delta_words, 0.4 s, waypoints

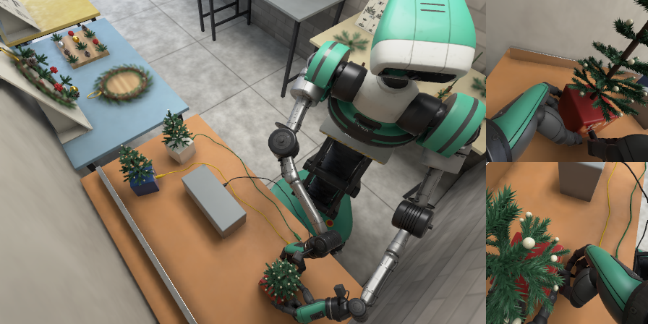R 184 965 148, -5 80 -60, -55 48 68, 1, tips 18 35 106, 19 57 108, 7 45 63, -10 43 56, -22 42 51. L 159 956 82, -55 57 61, 74 0 67, 59, tips 15 2 124, 14 -98 125, 7 -45 63, -11 -43 56, -22 -41 51. Base. Camera 1776, 2 85 52, 100 -2 0

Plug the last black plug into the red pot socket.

R left 10 up 2 near 8 tipnear 1 tipleft 1 close 1t504516492i503483488m500499501r500500500l501499501 L down 1 away 2 tipaway 0 close 16t502465500i502535501m500500501r500500500l501500501 B500500500
